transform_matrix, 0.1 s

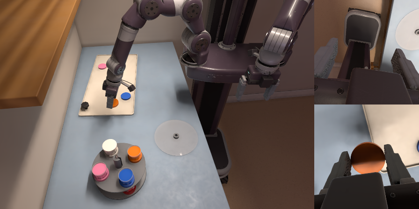R 182 -591 126, -2 -25 -97, -100 5 0, 58. L 350 -7 323, 0 0 -100, 0 -100 0, 94. Base. Camera 914 -360 853, -70 0 -72, 0 100 0
right matrix: -0.053 -0.998 -0.016 0.182 -0.967 0.055 -0.248 -0.591 0.249 0.002 -0.969 0.126; gripper: 0.058
left matrix: 1.000 0.000 0.000 0.350 0.000 -1.000 0.002 -0.007 0.000 -0.002 -1.000 0.323; gripper: 0.094
base: 0.000 0.000 0.000

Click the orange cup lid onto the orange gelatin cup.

right matrix: -0.052 -0.999 -0.010 0.234 -0.969 0.053 -0.243 -0.568 0.243 -0.003 -0.970 0.140; gripper: 0.043
left matrix: 1.000 0.000 0.001 0.350 0.000 -1.000 0.000 -0.007 0.001 0.000 -1.000 0.323
